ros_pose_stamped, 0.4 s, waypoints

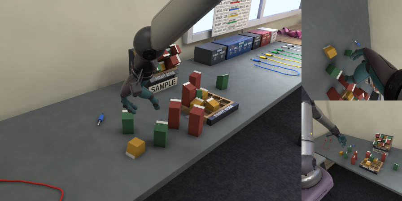R 589 189 138, -6 -51 -86, 86 40 -30, 63, tips 15 8 124, 24 86 126, 6 86 126, -10 41 66, -21 39 59. Base. Camera 96 614 502, 65 -60 -46, -67 -74 0
pose: {position: {x: 0.5891, y: 0.1890, z: 0.1378}, orientation: {x: 0.489, y: 0.831, z: -0.245, w: 0.107}}
gripper: {position: 0.0626}
thumb: {thumb_x: 0.0151, thumb_y: 0.0080, thumb_z: 0.1241}
index: {index_x: 0.0237, index_y: 0.0855, index_z: 0.1255}
middle: {middle_x: 0.0065, middle_y: 0.0858, middle_z: 0.1255}
ring: {ring_x: -0.0096, ring_y: 0.0408, ring_z: 0.0658}
little: {little_x: -0.0210, little_y: 0.0388, little_z: 0.0595}
base: {forward: 0.0000, left: 0.0000, turn_left: 0.000}

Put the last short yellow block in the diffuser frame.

pose: {position: {x: 0.5783, y: 0.2496, z: 0.1086}, orientation: {x: 0.542, y: 0.728, z: -0.306, w: 0.287}}
thumb: {thumb_x: 0.0151, thumb_y: 0.0079, thumb_z: 0.1241}
index: {index_x: 0.0237, index_y: 0.0857, index_z: 0.1256}
middle: {middle_x: 0.0064, middle_y: 0.0860, middle_z: 0.1256}
ring: {ring_x: -0.0096, ring_y: 0.0407, ring_z: 0.0654}
little: {little_x: -0.0207, little_y: 0.0388, little_z: 0.0596}
base: {forward: 0.0000, left: -0.0001, turn_left: 0.000}
